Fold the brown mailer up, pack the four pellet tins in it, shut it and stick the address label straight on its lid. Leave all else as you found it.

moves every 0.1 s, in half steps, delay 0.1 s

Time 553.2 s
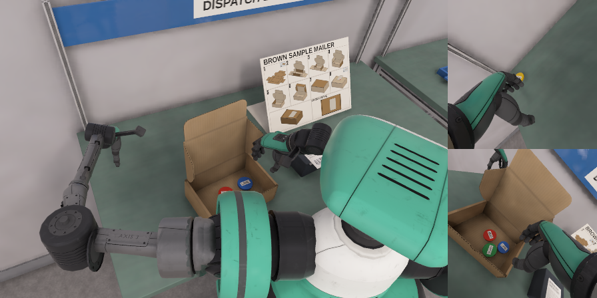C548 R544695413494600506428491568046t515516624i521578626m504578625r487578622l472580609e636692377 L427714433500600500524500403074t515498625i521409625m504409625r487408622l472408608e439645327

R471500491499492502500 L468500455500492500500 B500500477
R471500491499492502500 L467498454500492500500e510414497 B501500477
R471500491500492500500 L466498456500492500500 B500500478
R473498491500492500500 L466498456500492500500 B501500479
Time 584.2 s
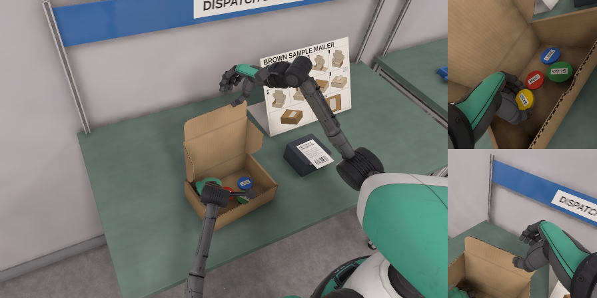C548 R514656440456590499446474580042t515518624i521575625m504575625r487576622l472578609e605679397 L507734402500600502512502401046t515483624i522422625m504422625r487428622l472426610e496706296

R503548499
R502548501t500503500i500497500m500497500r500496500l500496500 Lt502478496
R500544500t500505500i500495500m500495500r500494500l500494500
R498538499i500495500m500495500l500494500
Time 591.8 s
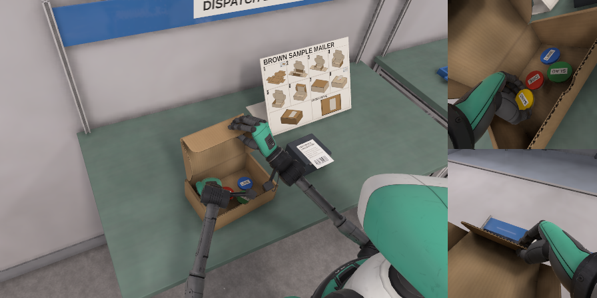C548 R519681433418518555488402515000t515538624i521551625m504553624r488552623l472551609e624720356 L507734402500600502512502401046t514482624i522422625m504422625r487428622l472426610e496706296

hold
hold
hold
L498514499498500499500t501487498i499508499m500504499
L496506499t500498500i500501500m500501500
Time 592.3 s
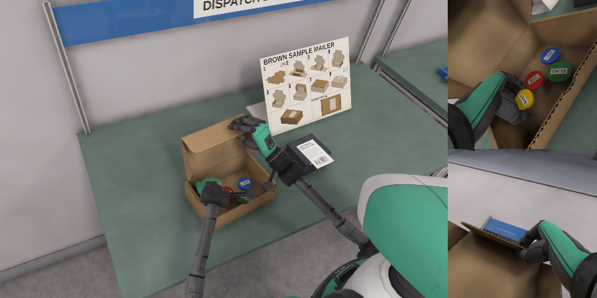C548 R518681434418517554489402514000t515539624i521551625m504553625r487553622l472551609e624720356 L507734402500600502512502401046t514482624i522422625m504422625r487428622l472426610e496706296

L497504501t500501500i500499500m500499500r500499500l500499500
R498516506 L498504499t500502500i500499500m500499500r500498500l500498500
Lt500502500i500498500m500498500r500497500l500497500
Lt500503500i500498500m500498500r500497500l500496500
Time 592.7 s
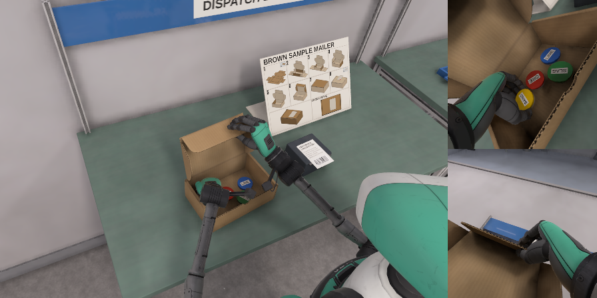C548 R518681434418518554488402514000t515538624i521551625m504553625r487553622l472551609e624720356 L507734402500600501512501401049t515484624i522419625m503420625r487426622l472424610e496706296

R499516504 Lt500507500i500496500m500495500r500492500l501494500
Rt503520492m500494497r502490495 Lt500508500i499497500r500491500l500492500
Lt500508500i499499500m501498500
Lt500507500m501501500
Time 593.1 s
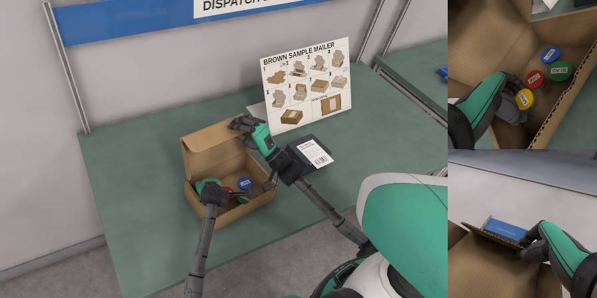C548 R518681434418518554488402514000t515538624i521551625m504553625r487553622l472551609e624720356 L507734402500600501512501401058t515488624i521416625m503415625r487418622l472416610e496706296

L499502502
Lt501504501
hold
Lt501501501
Lt501500500
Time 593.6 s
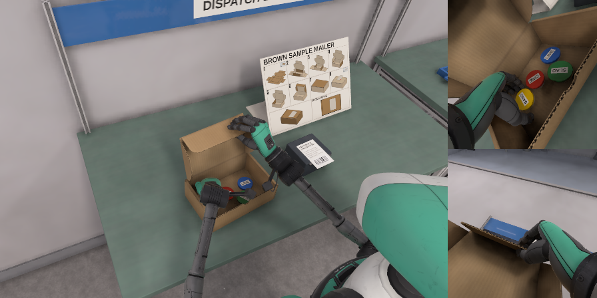C548 R518681434418518554488402514000t515538624i521551625m504553625r487553622l472551609e624720356 L507734402500600501512501401062t515493625i521416625m504417625r487416622l472415610e496706296

L499498502t500499500
L499486502
L502474501500502500500i500503500m500503500r500503500l501502500
L504470495500510500500t500496500
L506472490500520500500i500505500m500505500r500505500l500504500
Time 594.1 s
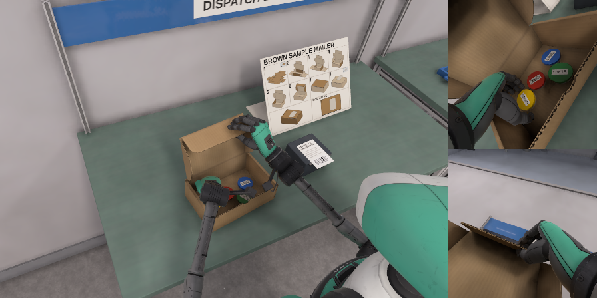C548 R518681434418518554488402514000t515538624i521551625m504553625r487553622l472551609e624720356 L507731401500600501511501401060t515492625i521418625m504418625r487417622l472416610e495705296

L508474486500526500500m500503500
L508472486500528500500t500494500i500505500m500505500r500505500l500503500
L508468486501526498500t500496500i500505500m500505500r500505500l500503500
L509462484503524499500t500494500i500505500r500505500l500506500
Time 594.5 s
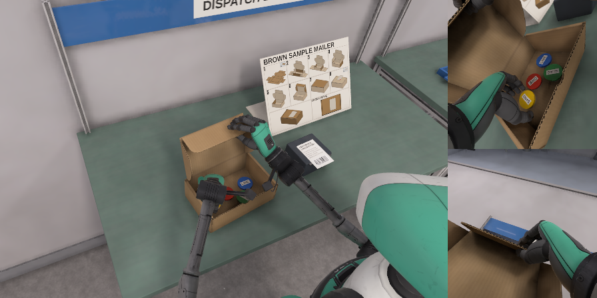C548 R518681434418518554488402514000t515538624i521551625m504553625r487553622l472551609e624720356 L509725398500600501493501400049t515487625i521423625m504423625r487422622l472419610e491703295

L509458484503524499500t500490500i500505500m500505500r500506500l500508500
L506456481503524499500t500488500i500505500m500505500r500506500l500505500
L498462473503518499500t500490500i500505500r500506500l500503500
L491470464503514499500i500505500m500506500r500506500l500504500
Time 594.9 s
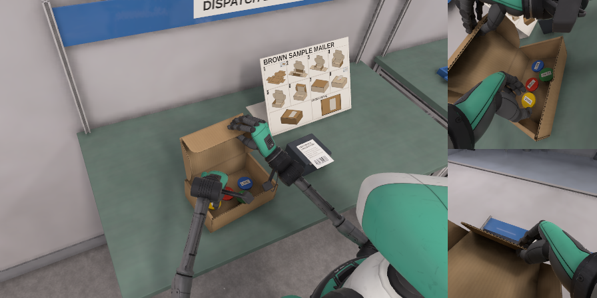C548 R518681434418518554489402514000t515538624i521551625m504553625r487553622l472551609e624720356 L510716394501600504476504403032t515476625i521429625m504429625r487430622l472427610e488700292

L484474459503510499500t500495499i500505500r500506500
L480476458503510497500t500495500i500507500m500507500r500506500l500506500
L463480457505510498500r500506500l500506500
L446482457508510497500t499497500i500505500m500505500r500506500l500506500
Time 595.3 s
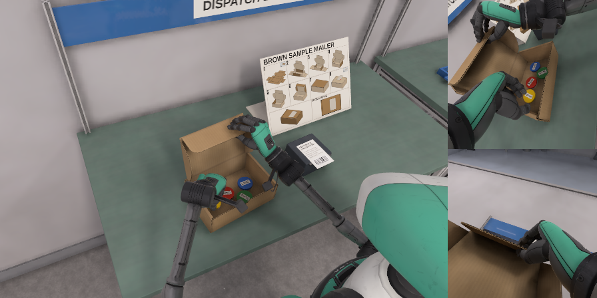C548 R518681434418518554489402514000t515538624i521551625m504553625r487553622l472551609e624720356 L507710385502600507468507405019t516470624i521436626m504436625r487437622l472432610e484699284

Rt504520492i500493497m501493496l499498499 L436484455508510497500t499495500i500505500m500505500r500506500l500506499
L439486458506508496500t500495500i500505500m500505500r500506500l500506500
L460490475503506497500t500495500i500506500m500505500r500506500l500506500
L484496491501502498500t500495500i500506500m500505500r500506500l501505500
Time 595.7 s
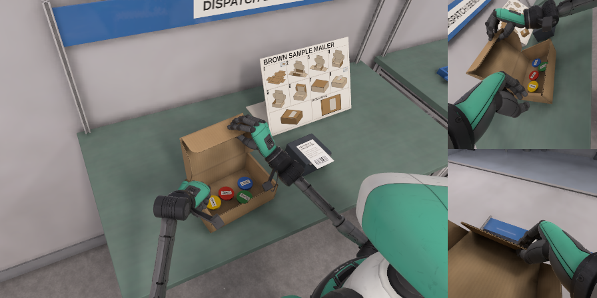C548 R518681434418518554488402514000t515538624i522551625m504553624r487553622l472551609e624720356 L495707377505599512463513408008t515465625i521442626m504442625r487444622l472439609e480696273

Lt500495500i500506500m500505500l501506500
L501502503t500495500i500505500m500505500l500505500
Lt500498499i500502499m500501500
Lt501491497i500506498m500502499
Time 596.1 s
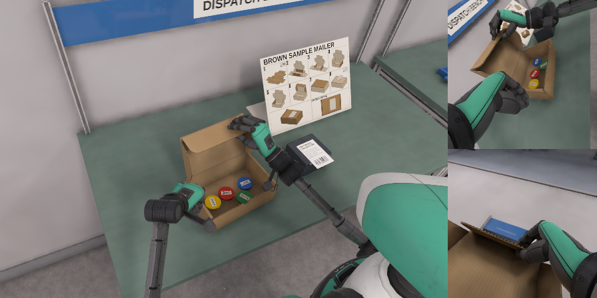C548 R518681434418518554488402514000t516538624i522551625m504553624r487553622l472551609e624720356 L494707376505599512463513408000t515460625i521448626m504447625r487449622l472446610e480696273

L500502504t502481492i499512495m500505497
Lt503471487i499514493m500508496
L499502504t504471486i498514493
Rm500493497r502490494l501498500 Lt505473488i497512494
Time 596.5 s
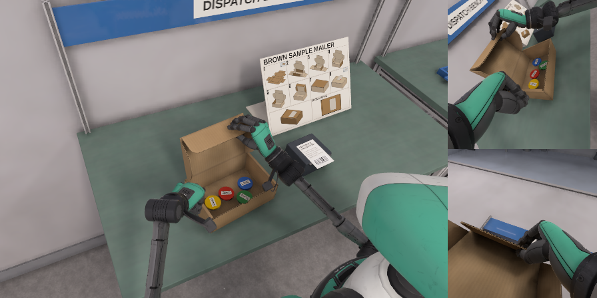C548 R518681434418518554488402514000t516538624i522551625m504553624r487553622l472551609e624720356 L494707377505599512463513408000t513455623i523454624m504450624r487449622l472447609e480696273

Lt504482492i497505497m501505498
hold
Rr501492495l500497499 Lt504485494i496502498m501505498
Lt505479489i497509495m501509496
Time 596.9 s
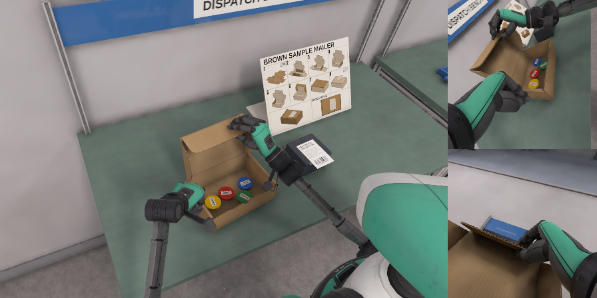C548 R518681434418518554488402515000t516539624i522551625m504553624r489553621l473551610e624720356 L494707377505599512463513408000t513451622i522455624m504447625r487449622l472447609e480696273

R500514500 L493498501502502501500
R504514495496502500500r500493496l500497499 L486496499504504500500
R506514491 L477492497505506498500
R508512490496500500500 L475492497506508496500
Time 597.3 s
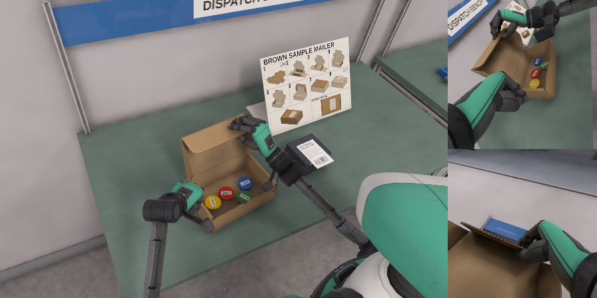C548 R519681433418517555489402514000t516538624i522551625m504553625r488553620l472551610e624721354 L492706376506599514461515409000t512450621i520454623m504446626r487449622l472447609e480695272

R508512490496500500500 L475492497506508496500
R508512490497500501500 L477492497505508498500
R508512490r501494497l501496499 L475490498505506498500
R508512490 L475490498505506498500
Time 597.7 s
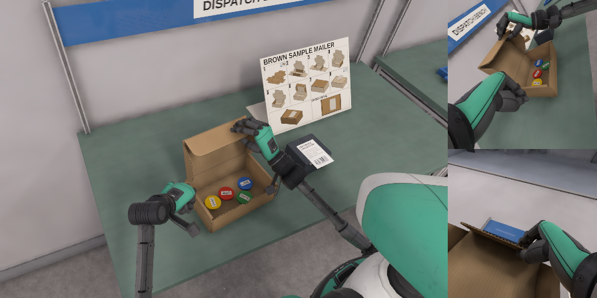C548 R521681430418515555490401513000t515538624i522551625m504553624r488553620l472551610e626721351 L487704376509598518456520412000t512450621i520454623m504446626r487449622l472447609e480695271

R508512490496500500500 L478492502505508498500
R507512492 L484490509505508498500
R507512492 L485490511506508496500
R508512490 L484490513506508496500
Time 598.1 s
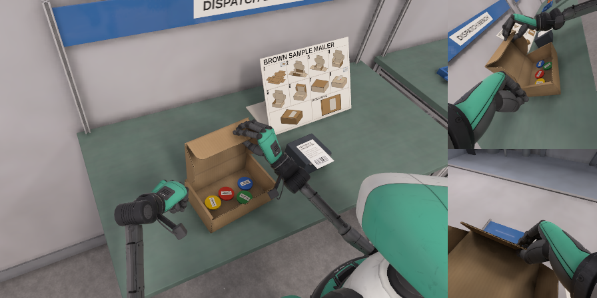C548 R523680427418515555490401512000t516538624i522551625m504553624r488553620l472551610e628722349 L483702376512597521452524416000t512450621i520454623m504446626r487449622l472447609e479694273

R508512490 L484488513506506496500
R508512490t504520492m501492496r500495498 L484488513506506496500
R508512490 L484488513506506496500
R508512490 L485488511506508496500
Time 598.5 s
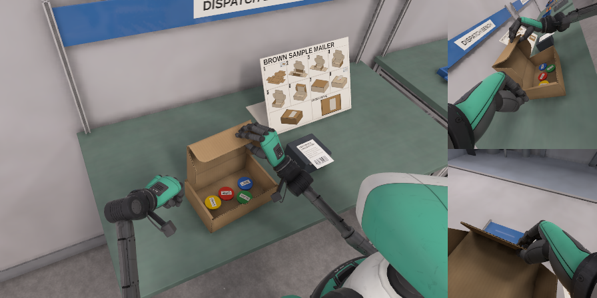C548 R525680425418515555490401512000t516538624i522551625m505553624r488553620l472551610e630722347 L480700379516596525449530419000t512450621i520454623m504446626r487449622l472447609e479694277

R509512488 L487490512505508498500
R510514487 L490488515505506498500
R510514487 L492490514503506497500
R510516487 L492488514504506495500
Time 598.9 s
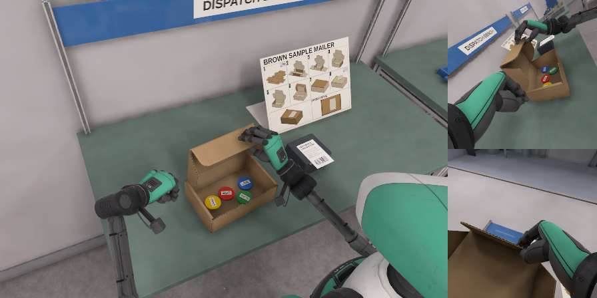C548 R527681421418515555490401512000t516538624i522551625m505553624r487553620l472551610e632723344 L478697381519594528446534423000t512450621i520454623m504446626r487449622l472447609e479693281

R510516487 L494490515506506496500
R512516487 L494488515505506498500
R512516487 L494488515503506497500
R512516487 L493488517504506495500
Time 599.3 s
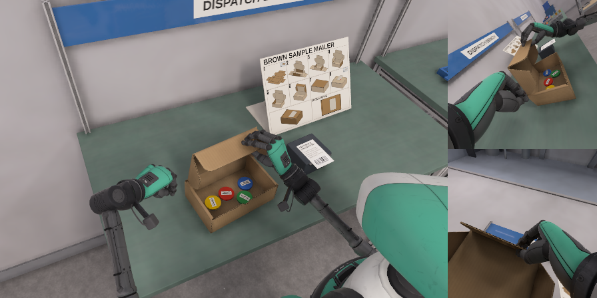C548 R529681418418515555490401512000t516538624i522551625m505553624r487553620l472551610e635723340 L477695384523593530443538427000t512450621i520454623m504446626r487449622l472447609e479692285

R512518487 L493490517506506496500
R512520486i499494498l502496498 L496488516506506496500
R512522486 L498488516503506497500
R513522484 L498488516503506497500
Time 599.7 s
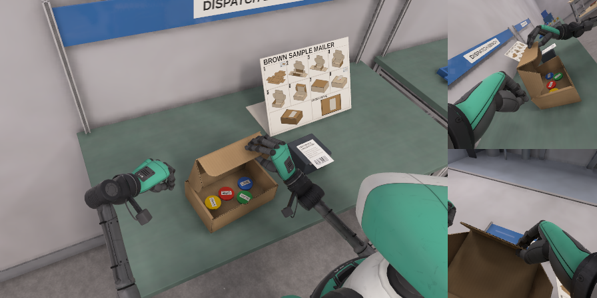C548 R532683414418515555490401512000t516538624i522552625m505553624r487554621l473551610e637723336 L476692387528591532441542431000t512450621i520454623m504446626r487449622l472447609e479691289

R513522484 L500488517506506496500
R513522484 L500488515506506496500
R509522488i499493497m500490495l501495498 L500492511503504497500
R505520493
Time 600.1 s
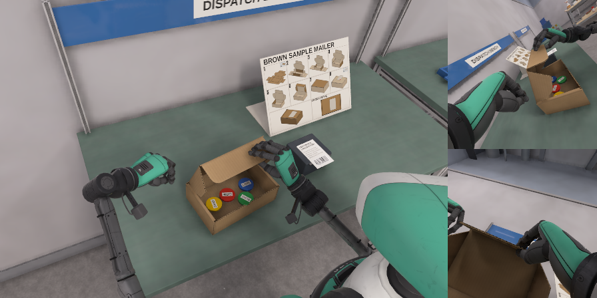C548 R534684410418514555491401511000t516539624i522552626m505554625r487555621l473552610e640723332 L476690390531589534439546435000t512450621i520454623m504446626r487449622l472447609e479689293

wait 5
L500498500
hold
hold
hold
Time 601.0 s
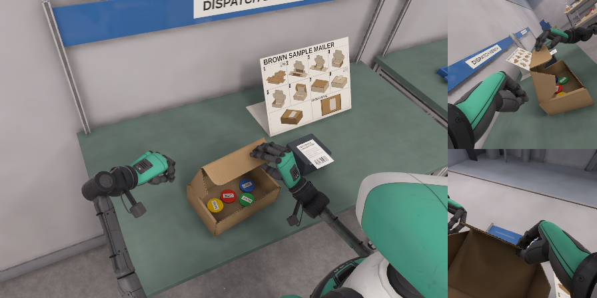C548 R535684410418514555491401511000t516539624i521552625m505554625r487555621l472552610e640723331 L476689390532589534439546435000t512450621i520454623m504446626r487449622l472447609e479689293

R499512504t505519492m499489494l502494497 L500498500
R495506507491500496500 L500496500
R494502509489500496500 L500494500
R494500510489500496500
R493496512490500498500i499494498r501496498 L499498502
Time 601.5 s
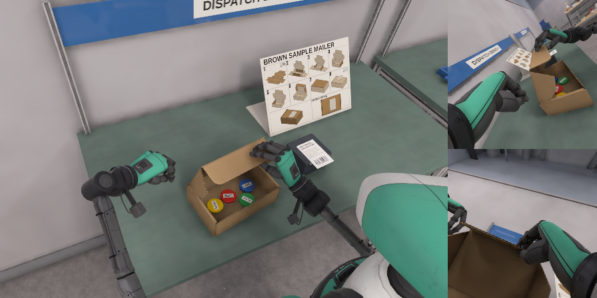C548 R534683410418516554489401513000t516538624i521551625m503553624r487553620l472550609e641723334 L476689390532589534439546435000t512450621i520454623m504446626r487449622l472447609e479689293

R493494512490500498500 L499498504
R493492512 L499496502
R494492510493500497500t503516495i500496499m501494497r500498499l501497499 L502496501
R494492510493500497500t501505498i500499499m500498499r500499500l500499500 L502494501
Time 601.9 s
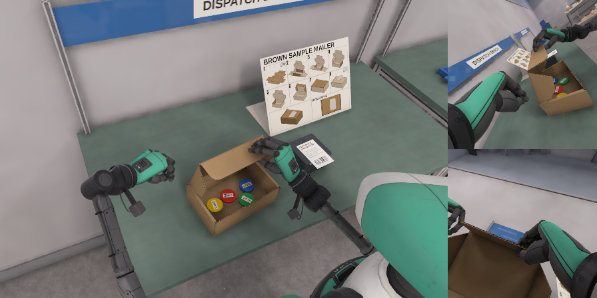C548 R533681412418520553487402516000t516538624i521551625m503552624r488552620l473550609e641723339 L475688390532589534439546435000t512450621i520454623m504446626r487449622l472447609e479689294

R493490512493500497500t500499500i500501500m500501500r500501500l500501500 L502492501501500498500
R490488513492500499500t500499500m500502500r500502500l500502500 L500492500
R490488513493502497500t500501500m500501500r500501500l500500499 L500492500
R491488512494502498500t500500499m500501500r500501500l500501500 L502490501503500499500
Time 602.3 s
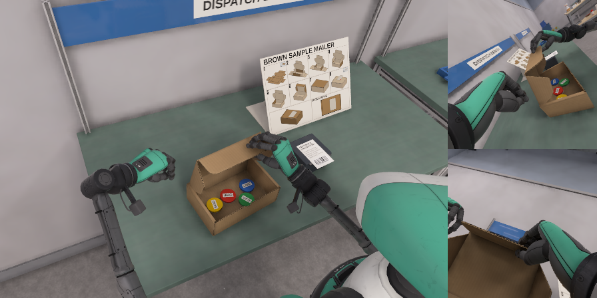C548 R531679415418524552485403521002t516536625i521552625m503553624r488554620l473552609e640722344 L476687390532588534440547436000t512450621i520454623m504446626r487449622l472447609e479688294

R494486510495500496500t500498500i500502500m500502500r500502500l500502500 L502488501
R498484506493498495500t500492500i500511500m500509501r500509501l499512501 L504486501501502498500
R503484497493498497500t500497500i500507500m500504501r500504501l499509500 L504482501501502498500
R505484493494498498500t500494500i500509500m500508501r500508501l500511500 L506478502503502499500
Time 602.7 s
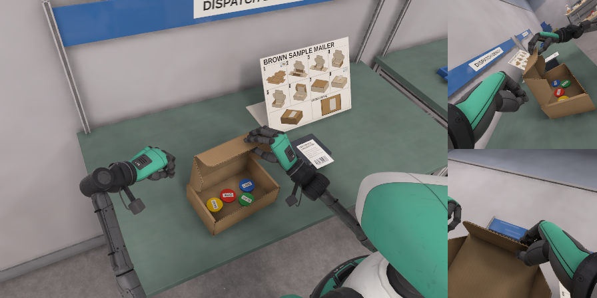C548 R530676417419529551482405525011t516532625i521558625m503558624r488559621l472558609e640721349 L476684391534588535440548437000t512450621i520454623m504446626r487449622l472447609e479688295

R508484490494498498500t499499500i500503500m501502501r500503500l500505500e518492520 L504478500503502499500
R514484486494498498500t499494500i500507500m501508500r500509500l500509500 L506478502
R522488483t499499500i500502500m501502500r500503500l500503500 L505480504500502500500
R526490483496498499500t500494500i500507500m500507500r500507501l500507500 L507480505
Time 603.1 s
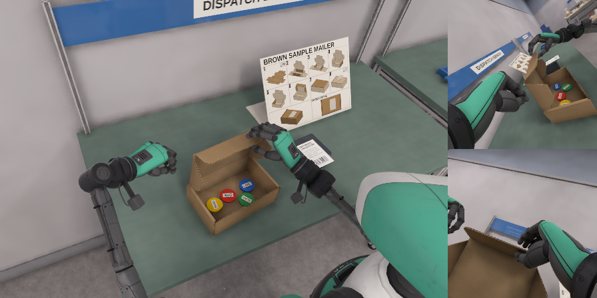C548 R532673414418532548480406529021t515528625i521565625m504564625r488566621l472567609e644720351 L477679391535587536439550438000t512450621i520454623m504446626r487449622l472447609e478686296

R526488483t500499500i500502500m500502500r500501500l500501500 L507480505500502500500
R525488482499498497500t500497500i500503500m500504500r500503500l500503500 L507480505500502500500
R526492484497498497500t500502500i500498500m500498500r500498500l500498500 L507480505500502500500
R534506496494498498500 L513478510
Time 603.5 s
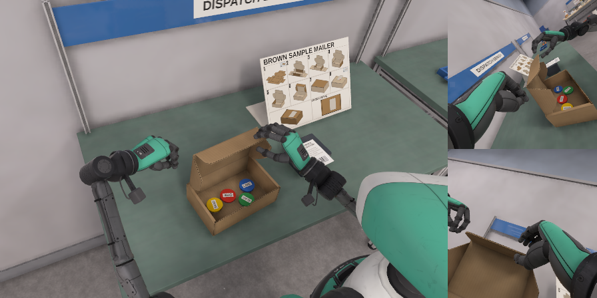C548 R538671410418534547479407530028t515525624i521568625m504568625r488569621l472571609e651718351 L478675392535587535438549439000t512450621i520454623m504446626r487449622l472447609e478684298

R540518512494496498500t500504500i500497500l500497500 L520476515
R544524520494496500500i500499500m500499500r500496500l500496500 L524474516
R548526521494496498500t501509498i500496499m500498499r500494500l500494500 L524474516
R546528520493496497500t500504500i500495500m500495500r500496500l500496500 L524474516
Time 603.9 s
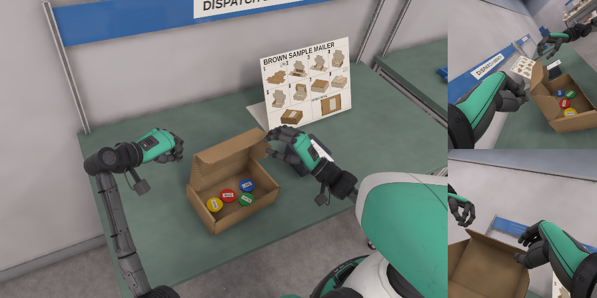C548 R546675412418537543477409534022t515529624i521566625m504566625r488566622l472567609e662714350 L482671395535587535438549439000t512450621i520454623m504446626r487449622l472447609e478682302

R544528520494496498500t500504500r500495500l500495500 L524476516
R537534526494496500500i500497501m500496501 L527484517
R528538533494496498500t500503500i500495500m500495500r500495500l500495500 L530492521
R522542537493496497500t500504500i500495500m500495500l500497500 L534494522
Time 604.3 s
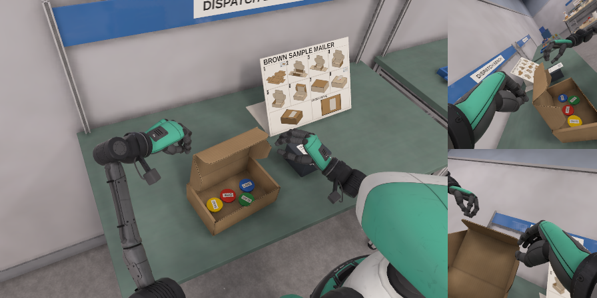C548 R554682417417539539475410537012t515534624i521561626m504561626r488560622l472561609e672708351 L488667398535587535438549439000t512450621i520454623m504446626r487449622l472447609e480681305

R520544536493496497500t500504499i500497499m500499499r500495500l500495500 L534496522
R520544536492496499500t500501500i500497500m500498500r500498500l500498500 L532496522
R516540535494496498500t500504500i500495500m500495500r500495500l500495500 L532496522
R501532530494496498500t500503500i500496500m500496500r500495500l500496500 L527498517
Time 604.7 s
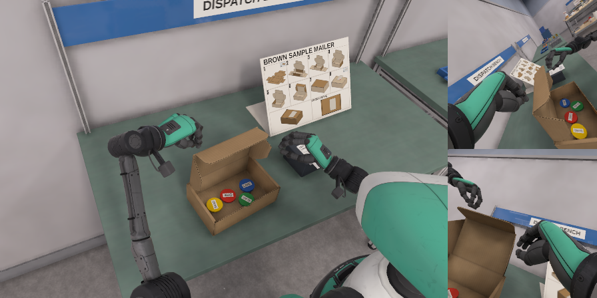C548 R559691424416543534472413541004t515537624i521556625m504558625r488555622l472557609e676703354 L495666403535587535438549439000t512450621i520454623m504446626r487449622l472447609e482681308

R485524526t500504500i500495500m500495500 L523500513
R480520524496498499500t500504500m500496500 L520502510
R478518523496498499500t500503500m500499500 L520502510
R480518524496498499500t501509497i499493497m500497499 L519502512
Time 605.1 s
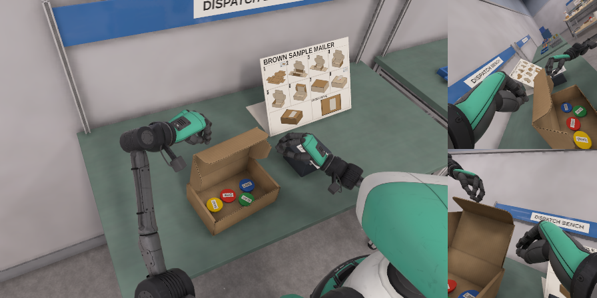C548 R556696430416544531470414542000t515540624i521552626m504551625r488551622l472553609e673703360 L500666406535587535438549439000t512450621i520454623m504446626r487449622l472447609e483682310

R480518522497498501500t501516494i499490496m500496498 L517502511
R488512514497498501500t502523490i499486494m501493497 L510500506
hold
Rt503520491i498487494
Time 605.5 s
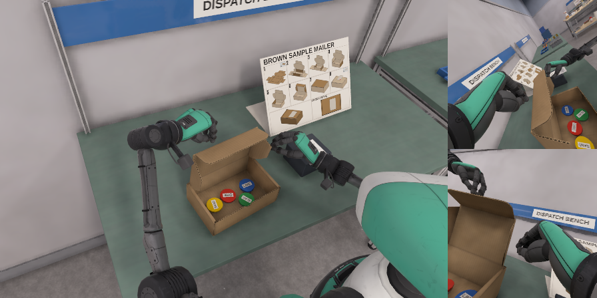C548 R553699434415545529470415544000t515545623i523551626m504549625r488551622l472553609e671703364 L502666408535587535438549439000t512450621i520454623m504446626r487449622l472447609e484682311

hold
hold
hold
R501500498
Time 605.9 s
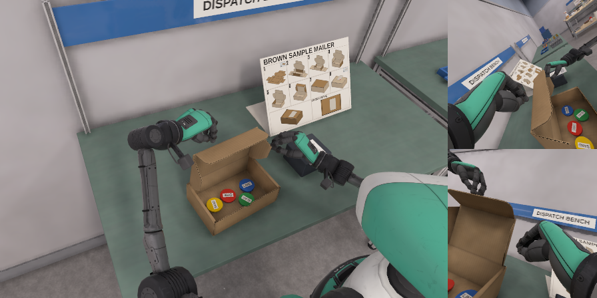C548 R553699433415545529470415544000t514546623i520552626m505550625r488551622l472553609e671703364 L502666408535587535438549439000t512450621i520454623m504446626r487449622l472447609e484682311

R501498496
hold
hold
hold
R493500495 L503506499
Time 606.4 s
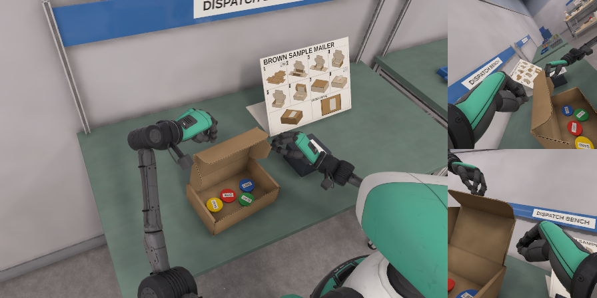C548 R553699433415545529470415544000t514546623i520552626m505550625r488551622l472553609e671703363 L502666408535587535438549439000t512450621i520454623m504446626r487449622l472447609e484682311

R486500492 L505512498497502503500
R482498491 L508516497
R482500491 L508514497497500503500
R482500491 L508516497497500503500
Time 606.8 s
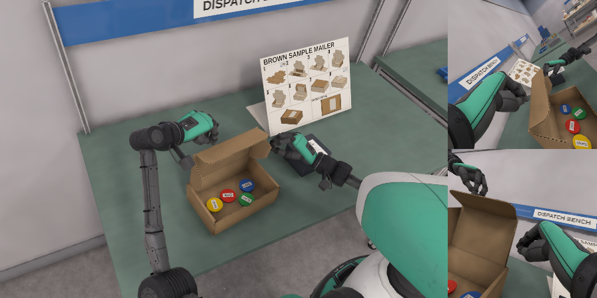C548 R550699432415545529470415544000t514546623i520552626m505550625r488551622l472553609e669705363 L503669407534588533437548439000t512450621i520454623m504446626r487449622l472447609e484683310

R482500491500502500500 L508514497496500505500
R482500491 L508514497496502505500
R485500490 L506514496
R490500494
